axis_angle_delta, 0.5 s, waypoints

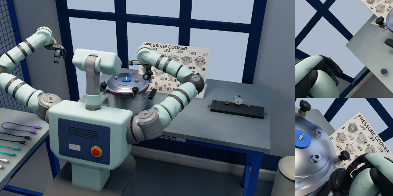R 550 -84 1070, -1 -1 -100, 100 10 -1, 26, tips 13 13 91, 13 66 91, 5 37 53. L 474 380 1141, -1 0 -100, -100 0 1, 37, tips 13 -5 95, 13 -73 96, 6 -36 62. Base. Camera -988 -570 1924, 81 26 -52, 30 -96 -1

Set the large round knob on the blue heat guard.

right position: 2.4 11.4 0.1; rotation: 0.11 -0.10 0.99 4.2; gripper: 1.1; thumb: 0.0 0.7 -0.1; index: 0.1 -0.7 -0.2; middle: 0.0 0.0 0.0
left position: 0.0 0.1 0.0; gripper: 3.7; thumb: 0.0 0.1 0.0; index: 0.0 0.0 0.0; middle: 0.0 0.0 -0.1
